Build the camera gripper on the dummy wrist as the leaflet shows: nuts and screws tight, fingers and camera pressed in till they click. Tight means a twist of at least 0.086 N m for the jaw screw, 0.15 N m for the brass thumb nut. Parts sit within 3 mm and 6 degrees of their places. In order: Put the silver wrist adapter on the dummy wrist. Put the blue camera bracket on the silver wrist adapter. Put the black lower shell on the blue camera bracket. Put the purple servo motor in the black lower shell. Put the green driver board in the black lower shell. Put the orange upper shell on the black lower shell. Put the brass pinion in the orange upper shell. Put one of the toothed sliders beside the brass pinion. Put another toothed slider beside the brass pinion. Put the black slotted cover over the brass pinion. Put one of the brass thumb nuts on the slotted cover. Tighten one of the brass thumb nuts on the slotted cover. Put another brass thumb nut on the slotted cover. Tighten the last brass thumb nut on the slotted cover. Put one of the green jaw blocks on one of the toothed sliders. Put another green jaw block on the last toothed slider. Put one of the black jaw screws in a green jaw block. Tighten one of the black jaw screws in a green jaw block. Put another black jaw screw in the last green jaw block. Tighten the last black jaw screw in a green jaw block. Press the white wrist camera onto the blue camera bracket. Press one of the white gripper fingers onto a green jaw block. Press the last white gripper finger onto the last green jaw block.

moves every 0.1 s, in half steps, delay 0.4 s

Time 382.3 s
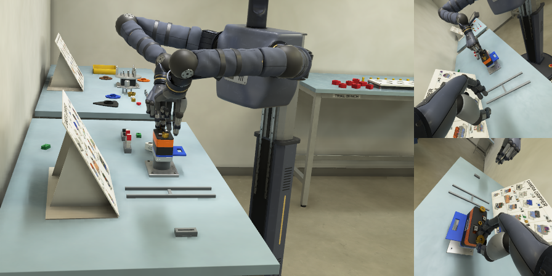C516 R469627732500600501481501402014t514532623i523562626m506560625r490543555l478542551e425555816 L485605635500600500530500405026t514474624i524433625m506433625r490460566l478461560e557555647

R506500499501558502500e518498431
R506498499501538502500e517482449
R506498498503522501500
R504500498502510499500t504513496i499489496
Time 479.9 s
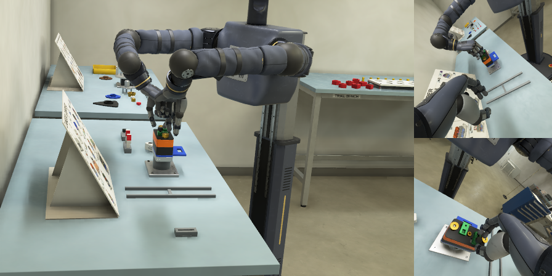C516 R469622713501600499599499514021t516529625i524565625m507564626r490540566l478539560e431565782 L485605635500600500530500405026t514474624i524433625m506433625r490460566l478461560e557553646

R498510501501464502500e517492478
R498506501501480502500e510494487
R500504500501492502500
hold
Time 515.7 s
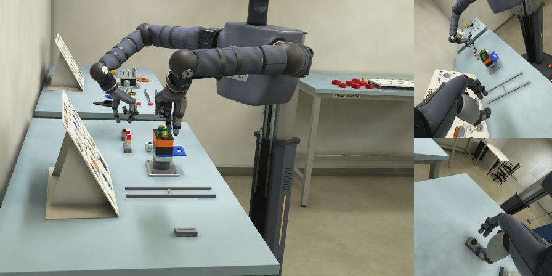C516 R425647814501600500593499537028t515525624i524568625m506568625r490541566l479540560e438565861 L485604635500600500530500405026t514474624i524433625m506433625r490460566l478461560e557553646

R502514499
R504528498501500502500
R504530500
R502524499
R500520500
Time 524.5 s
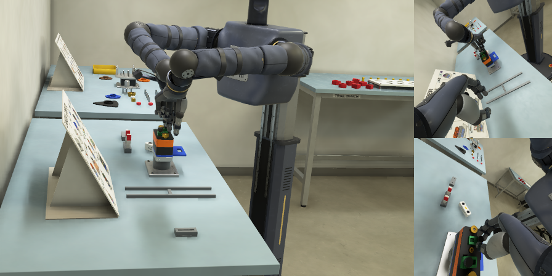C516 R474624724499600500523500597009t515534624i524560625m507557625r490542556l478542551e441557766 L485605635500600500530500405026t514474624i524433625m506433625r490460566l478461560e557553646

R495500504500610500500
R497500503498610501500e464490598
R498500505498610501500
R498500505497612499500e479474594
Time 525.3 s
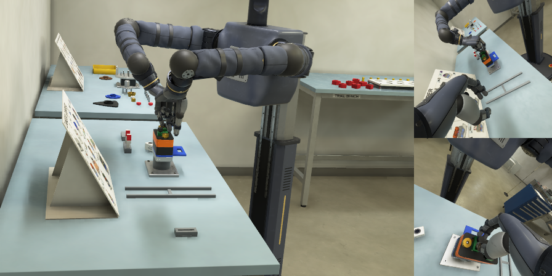C516 R474624725499600502599501489009t514535624i524559625m507558625r490542556l478542551e428556793 L485605635500600500530500405026t514474624i524433625m506433625r490460566l478461560e557553647

R503500501498562501500e531402487
R504500500498548501500e549386457
R503500503500534500500
R502500506502524499500e529450477
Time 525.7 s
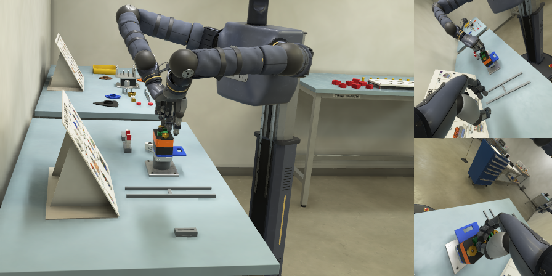C516 R473624726500600502568501427009t514535624i524559625m507558625r490542556l478542551e427545807 L485604635500600500530500405026t514474624i524433625m506433625r490460566l478461560e557553646

R501500502502522499500e492510512
R498500501500524500500
R497502503500536500500
R501502502500558500500t503511497i499495499r499501500
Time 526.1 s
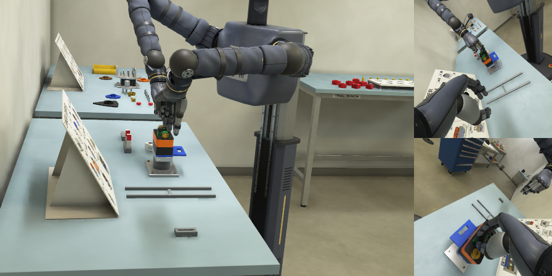C516 R474624726500600501542501409009t514535624i524559625m507558625r490542556l478542551e436524800 L485605635500600500530500405026t514474624i524433625m506433625r490460566l478461560e557553646

R502500499498580501500e472580506
R502500499498598501500
R504500498498602501500e499540431
R504500498501596502500
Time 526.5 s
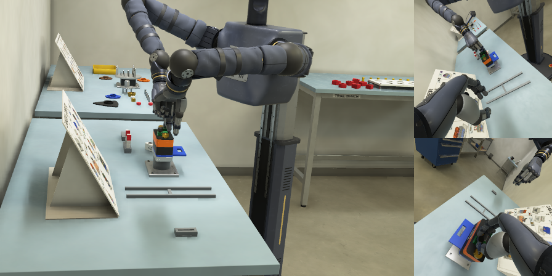C516 R474624726501600502520502402009t514535624i524559625m507558625r490542556l478542551e432530805 L485605635500600500530500405026t514474624i524433625m506433625r490460566l478461560e557553646

R503500497501582502500
R504500498501566502500e521510426
R503500501501546502500
R503500501503530501500
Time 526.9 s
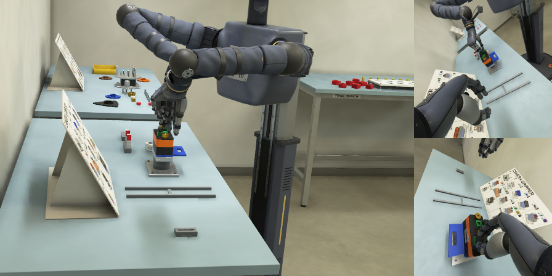C516 R474624726502600499453500412009t515535624i524560626m507558625r489543556l478542551e428544800 L485604635500600500530500405026t514474624i524433625m506433625r490460566l478461560e557553646

R501502502502516499500
R501502502
hold
hold
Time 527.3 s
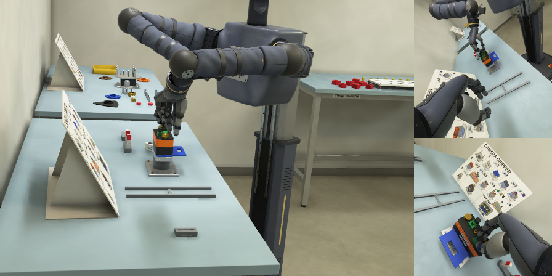C516 R475624726501600499421500439009t515535624i524560626m507558625r489543556l478542551e432546785 L485605635500600500530500405026t514474624i524433625m506433625r490460566l478461560e557553646

hold
Rt502508497i499496498m499495498
Rt501503499i500499499m500498499
Rt500499500i500501500m500501500
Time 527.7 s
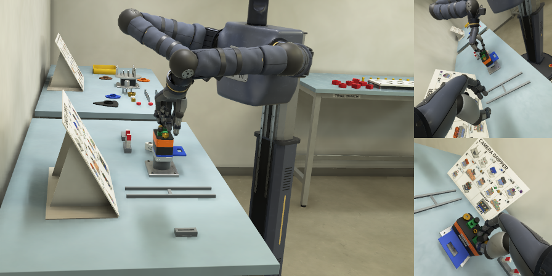C516 R475624726501600499418500443009t515535624i524560626m507558625r489543556l478542551e433547783 L485605635500600500530500405026t514474624i524433625m506433625r490460566l478461560e557553646

R500500500t500498500i500502500m500502500
R498496494501494502500t500497500i500503500m500504500
R498492490501486502500t500496500i500504500m500505500
R497490493501466502500t500496500m500505500r500498503l500499501
R499490498500444500500t500498500r501497504l501498505e485480556
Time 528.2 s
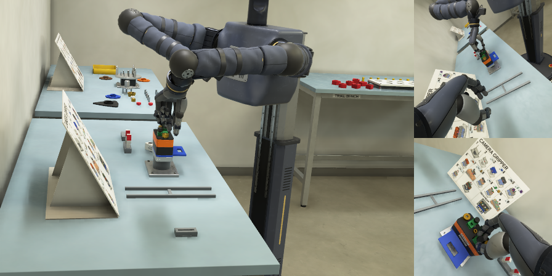C516 R475624726501600499418500443011t515534624i524561625m507558625r489543556l478542551e433547783 L485605635500600500530500405026t514474624i524433625m506433625r490460566l478461560e557553646

R499490503500418500500r500498506l500499504e479476587
R499492503500398500500l500499503e481480602
R497494503500396500500r500500503l500500502e489478592
R498498501499402498500r500500502
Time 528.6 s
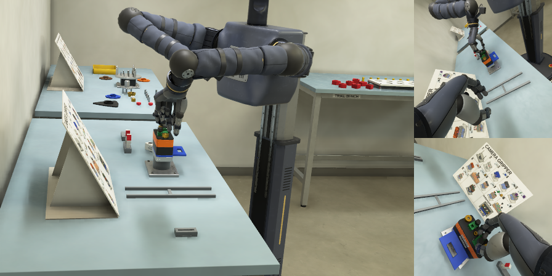C516 R474623724500600500426500433019t515530624i524565625m507563625r489542557l478541551e432546786 L485605635500600500530500405026t514474624i524433625m506433625r490460566l478461560e557553646

R500498500499420498500r500500502l501500502e512454528
R501498497499440498500r500500502e523440497
R502498499499452498500r500500502l500500502e533428475
R499498498499458498500r500500502l500500502e521458482
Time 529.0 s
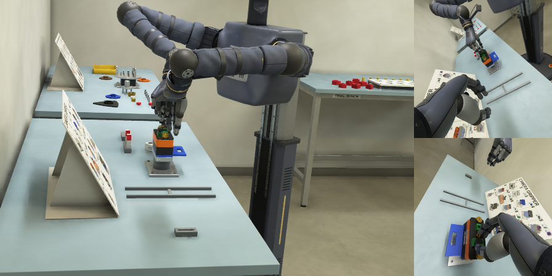C516 R474621725499600501484501401021t515529624i524565626m507565625r490540562l478540556e428541804 L485604635500600500530500405026t514474624i524433625m506433625r490460566l478461560e557553646

R497498497498464501500e490520507
R498502501500464500500
R497502503500456500500e464592528
R499500503500440500500
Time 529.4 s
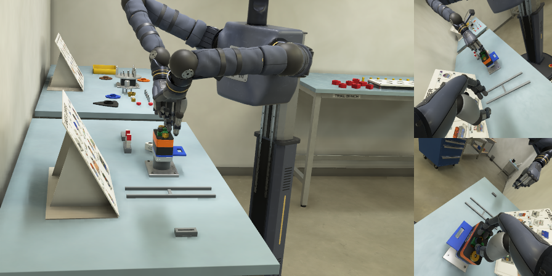C516 R474621725500600501533501405021t515529624i524565626m507565625r490540565l478540558e433529805 L485605635500600500530500405026t514474624i524433625m506433625r490460566l478461560e557553646

R500500500500422500500
R501500497500406500500
R501500497500394500500
R501500497500388500500e511540415
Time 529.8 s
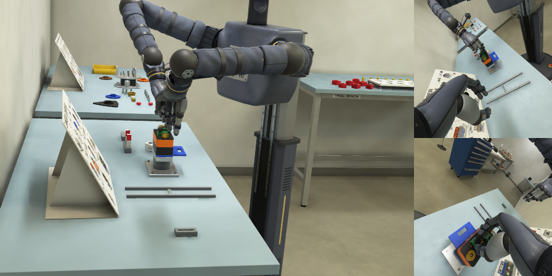C516 R474621724499600500558501419021t515529624i524565626m507565625r490540566l478540559e428539808 L485605635500600500530500405026t514474624i524433625m506433625r490460566l478461560e557553646

R499500498500384500500e522522399
R502500499500382500500e531508395
R502502499503386501500
R502504499502394504500e539492414
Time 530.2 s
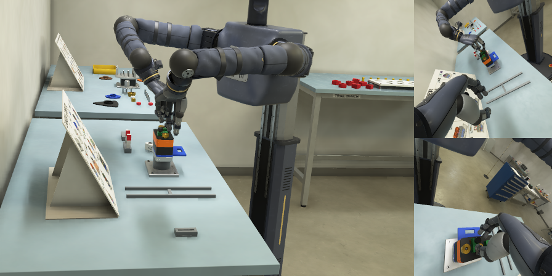C516 R474621724499600500596501471021t515529624i524565626m507565625r490540566l478540559e426556801 L485604635500600500530500405026t514474624i524433625m506433625r490460566l478461560e557553646

R499504498501408502500e537480430
R497508499501426502500
R500510500501444502500
R500510500499464503500
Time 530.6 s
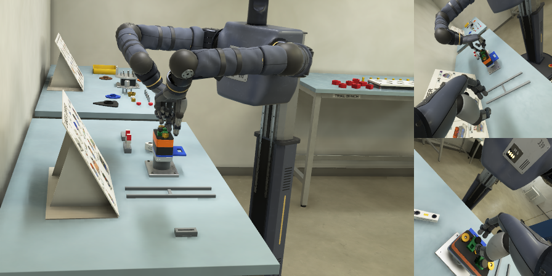C516 R474621724501600500585499552021t515529624i524565626m507565625r490540566l478540559e432560781 L485605635500600500530500405026t514474624i524433625m506433625r490460566l478461560e557553646

R498508501499480503500
R500504500501490502500
hold
hold
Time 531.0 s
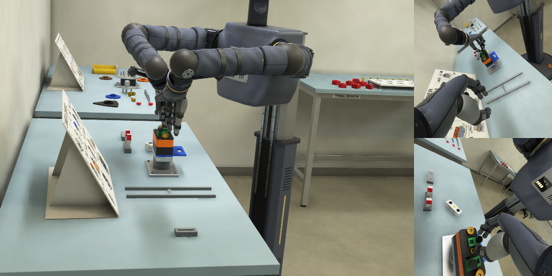C516 R474623724501600500544499590021t515529624i524565626m507565625r490540566l478540559e438558770 L485605635500600500530500405026t514474624i524433625m506433625r490460566l478461560e557553647

R499500503t500501500i499498500m500498500
Rt500505500i499494500m500495500
Rm500495500
R500500500500502500500t500504500i500494500m500495500
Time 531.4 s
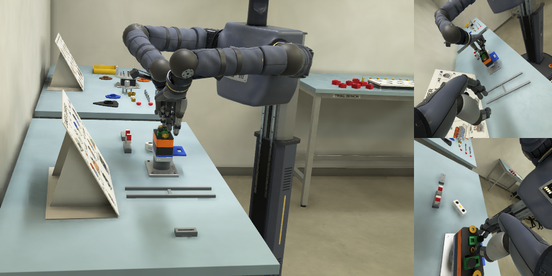C516 R474624724500600500534500594021t515529624i524565626m507565625r490540566l478540559e439559768 L485605635500600500530500405026t514474624i524433625m506433625r490460566l478461560e557553647

Rt500504500i500494500m500494500
R500500500500508500500t500502499i500498499m500498499e499492503
R500500500500526500500t501508497i499497498m499497498r500500498l501500499
R500500500498548501500t501514495i499495497m499495496r500500497l501500497
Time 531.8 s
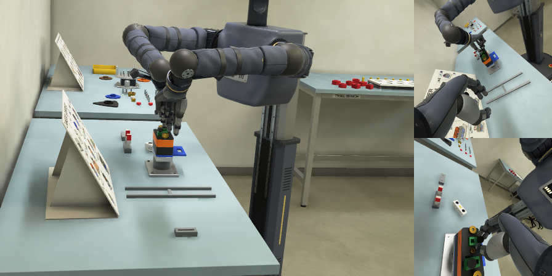C516 R474624724500600500535500594014t515532624i523561626m507561626r490540566l478540559e439559768 L485605635500600500530500405026t514474624i524433625m506433625r490460566l478461560e557553647

R498500501498578501500t502514495e471504549
R497500503500602500500t502513496i499494498m500494497r500500497
R497500503499612498500r500500497l501500498e459500587
R499498503499614498500l501500498
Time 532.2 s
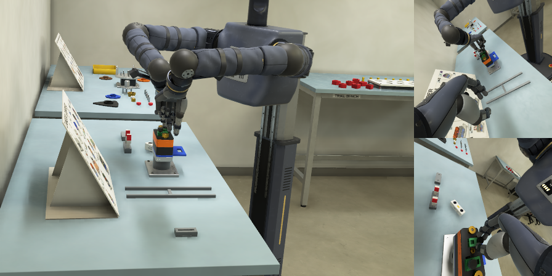C516 R474624724500600501543500590011t515533624i524559625m507559625r490540566l478540559e439558769 L485605635500600500530500405026t514474624i524433625m506433625r490460566l478461560e557553647

R499498503498614501500i499493498r500500497l500500498e469488596
R502500504498614501500l500500498e476480597
R499500503497612499500e486464589
R499498503497608499500r500501497l500501498
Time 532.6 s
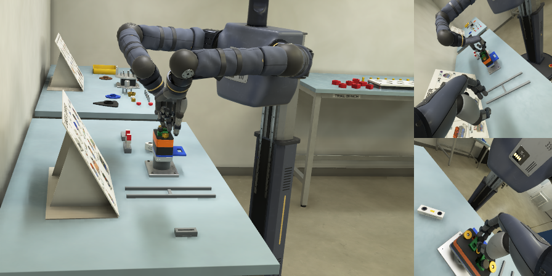C516 R474624724500600500590500543009t514535623i524559625m506559625r490540562l479540556e431559782 L485604635500600500530500405026t514474624i524433625m506433625r490460566l478461560e557553647

R501498502497594499500e506432545
R501498502497576499500
R501498502500558500500t503511497i498493498r500501499l500501499e527408491
R502500499500546500500e531410476
